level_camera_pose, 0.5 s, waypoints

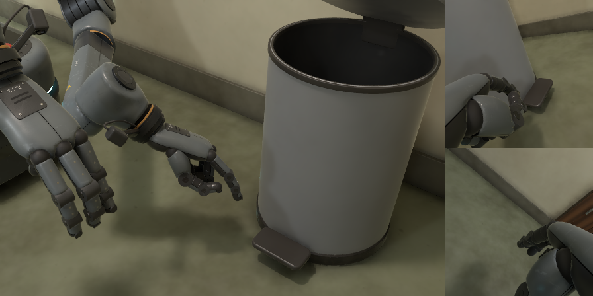R -178 352 401, 0 100 0, 79 0 -61, 96, tips 17 -13 122, 29 106 123, 6 107 125, -18 107 121. L -35 513 556, 13 96 -26, -98 8 -21, 0, tips 36 -77 94, 29 -109 121, 6 -40 64, -13 -38 59. Camera 630, 0 59 80, 100 -1 0
R455588350500600500579500439096t500500500i500500500m500500500r500500500 L491628389513596474402508479000t500500500i500500500m500500500r500500500

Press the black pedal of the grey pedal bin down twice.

L478623399513596475402508479000m500500501
